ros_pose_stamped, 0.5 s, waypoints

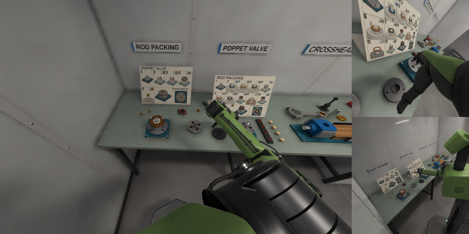R 400 -495 131, 0 -14 -99, -3 -99 14, 96, tips 15 -27 114, 21 120 115, 4 120 117, -13 121 113. Base. Head -26 49. Camera 120 -34 693, 59 -29 -75, -44 -90 0
pose: {position: {x: 0.4005, y: -0.4948, z: 0.1314}, orientation: {x: 0.997, y: -0.016, z: 0.001, w: 0.069}}
gripper: {position: 0.0960}
thumb: {thumb_x: 0.0154, thumb_y: -0.0275, thumb_z: 0.1140}
index: {index_x: 0.0208, index_y: 0.1203, index_z: 0.1153}
middle: {middle_x: 0.0041, middle_y: 0.1202, middle_z: 0.1169}
ring: {ring_x: -0.0126, ring_y: 0.1211, ring_z: 0.1127}
base: {forward: 0.0000, left: 0.0000, turn_left: 0.000}
head: {pan: -0.451, tilt: 0.849}

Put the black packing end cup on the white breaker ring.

pose: {position: {x: 0.3995, y: -0.4911, z: 0.0601}, orientation: {x: 0.996, y: -0.089, z: -0.005, w: 0.017}}
thumb: {thumb_x: 0.0146, thumb_y: -0.0190, thumb_z: 0.1192}
index: {index_x: 0.0208, index_y: 0.1109, index_z: 0.1217}
middle: {middle_x: 0.0042, middle_y: 0.1114, middle_z: 0.1222}
ring: {ring_x: -0.0125, ring_y: 0.1131, ring_z: 0.1180}
base: {forward: 0.0001, left: 0.0000, turn_left: 0.000}
